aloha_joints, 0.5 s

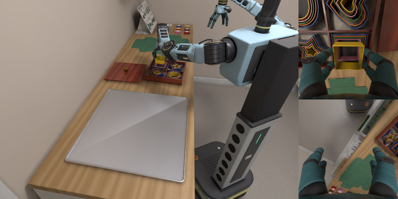R joints 96 30 -68 73 -92 115 134, 540 -181 1161, 0 0 -100, 0 100 0, 112, tips 19 -66 131, 19 66 131, -19 66 131, -19 -66 131. L joints 68 20 -51 50 -126 99 70, 618 231 943, 0 0 -100, 63 77 0, 64, tips 19 41 131, 19 -40 131, -19 -40 131, -19 41 131. Torso joints 730. Base. Camera -546 816 1589, 72 -30 -63, -39 -92 0
[1.190, 0.357, -0.886, 0.875, -2.200, 1.722, 1.229, 0.58, 0.019, 0.041, 0.131, 0.019, -0.040, 0.131, -0.019, -0.040, 0.131, -0.019, 0.041, 0.131, 1.675, 0.525, -1.190, 1.283, -1.610, 2.010, 2.337, 1.00, 0.019, -0.066, 0.131, 0.019, 0.066, 0.131, -0.019, 0.066, 0.131, -0.019, -0.066, 0.131, 0.730, 0.000, 0.000, 0.000]

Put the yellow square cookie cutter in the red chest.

[1.184, 0.341, -0.894, 0.850, -2.206, 1.694, 1.227, 0.45, 0.019, 0.038, 0.131, 0.019, -0.035, 0.131, -0.019, -0.035, 0.131, -0.019, 0.036, 0.131, 1.675, 0.525, -1.190, 1.282, -1.609, 2.010, 2.337, 1.00, 0.019, -0.066, 0.131, 0.019, 0.066, 0.131, -0.019, 0.066, 0.131, -0.019, -0.066, 0.131, 0.730, 0.000, 0.000, 0.000]
